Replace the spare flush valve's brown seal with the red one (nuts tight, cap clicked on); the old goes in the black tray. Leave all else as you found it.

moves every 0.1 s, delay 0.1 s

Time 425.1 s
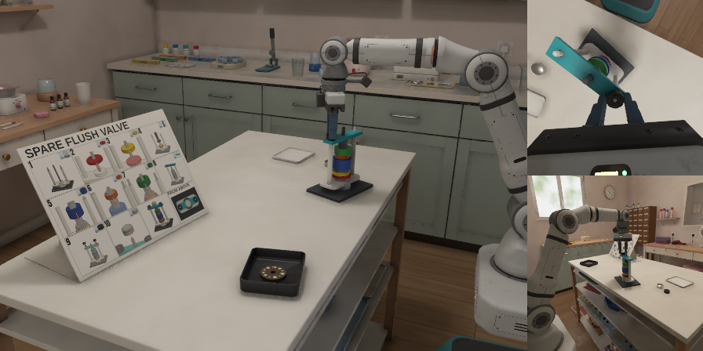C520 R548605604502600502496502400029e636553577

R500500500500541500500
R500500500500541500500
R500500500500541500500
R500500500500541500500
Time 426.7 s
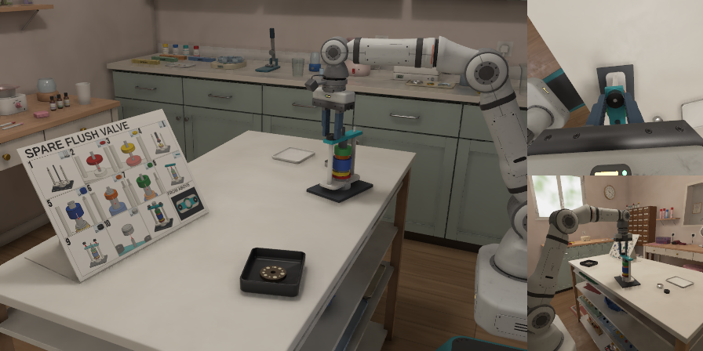C520 R548605604500600497435502576029e637553577

R500500500500533500500
R500500500500517499500
hold
R500500500500502500500
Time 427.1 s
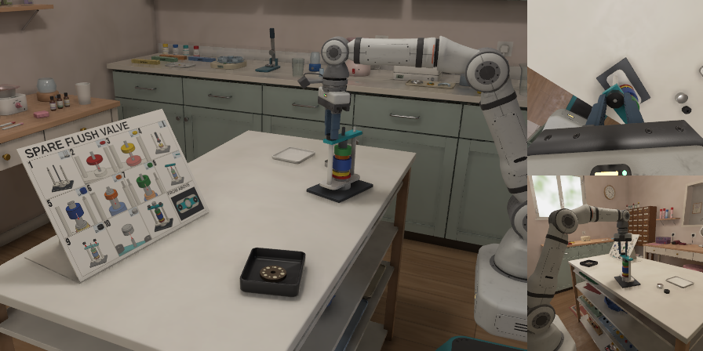C520 R548605604499600498472502596029e637553577

hold
hold
R500500500500501500517
hold
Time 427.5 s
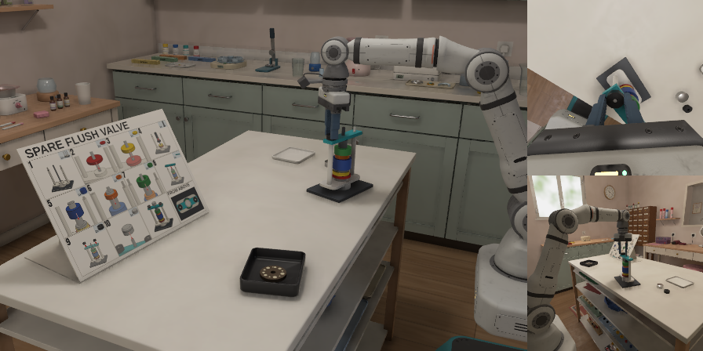C520 R548605604499600498473502596028e637553577

hold
hold
hold
hold
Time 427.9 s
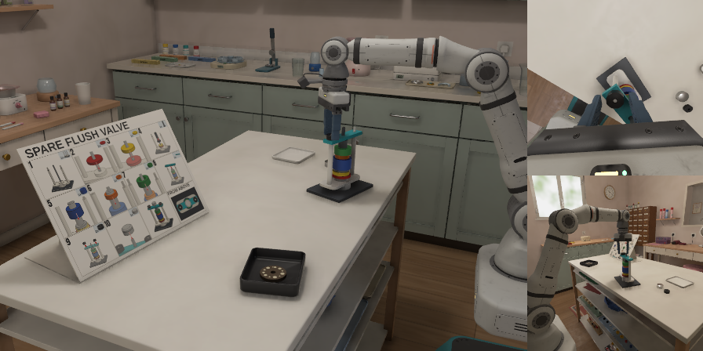C520 R548605604499600498474502597045e637553577

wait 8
R501500500500500500494
hold
R500499500500500500494
R500499500500500500494
R500500500500500500494
